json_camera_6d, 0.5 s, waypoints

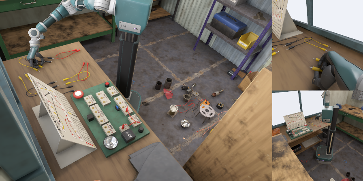R -658 -164 1387, 34 79 50, -49 61 -63, 9, tips 18 30 107, 18 64 108, 6 43 74, -10 41 66, -21 39 60. Base. Camera 1791, 14 -66 -74
{"arm": {"position": [-0.658, -0.164, 1.387], "rotation": [0.804, 0.028, -0.593, -0.485, 0.607, -0.629], "gripper": 0.009, "thumb": [0.018, 0.030, 0.107], "index": [0.018, 0.064, 0.108], "middle": [0.006, 0.043, 0.074], "ring": [-0.010, 0.041, 0.066], "little": [-0.021, 0.039, 0.060]}, "base": [0.000, 0.000, 0.000]}

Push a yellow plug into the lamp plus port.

{"arm": {"position": [-0.658, -0.163, 1.388], "rotation": [0.806, 0.025, -0.592, -0.481, 0.610, -0.630], "gripper": 0.008, "thumb": [0.018, 0.030, 0.107], "index": [0.017, 0.064, 0.107], "middle": [0.006, 0.044, 0.074], "ring": [-0.010, 0.040, 0.066], "little": [-0.021, 0.039, 0.059]}, "base": [0.000, 0.000, 0.000]}
